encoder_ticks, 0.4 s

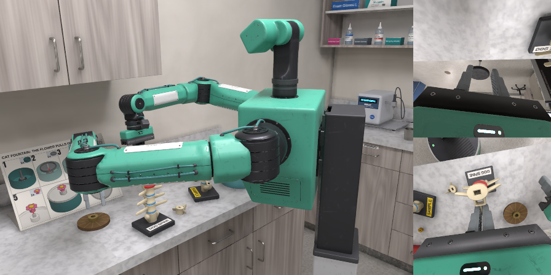R joints 98 16 -92 91 105 -89 99, 555 21 246, -13 6 -99, 42 91 0, 4. L joints 87 27 -93 77 92 -112 -171, 622 205 155, -34 31 -89, -67 -74 0, 38. Torso joints 760. Base. Camera -117 1036 679, 36 -89 -28, -93 -37 -3
3159,2235,1003,3082,3244,1039,3174,4,3036,2351,987,2922,3094,779,97,38,760,0,0,2048

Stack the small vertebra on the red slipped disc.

3156,2236,1002,3085,3241,1041,3175,0,3036,2350,987,2922,3094,779,97,38,760,0,0,2048
